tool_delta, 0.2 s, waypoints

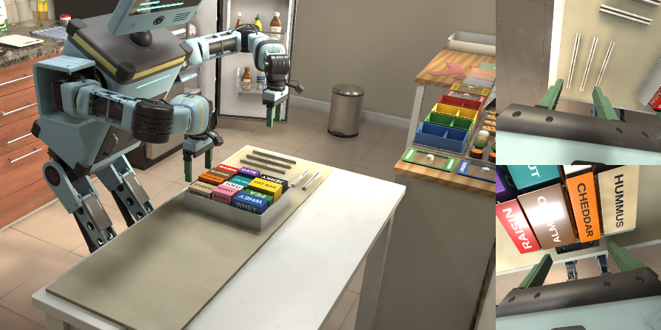R -119 787 1586, 0 100 0, -48 0 -88, 104. L 128 709 1864, 0 100 0, -48 0 -88, 56. Base. Camera 876, 2 43 90, 100 -5 0

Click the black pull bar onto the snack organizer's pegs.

R502519460 L500500500
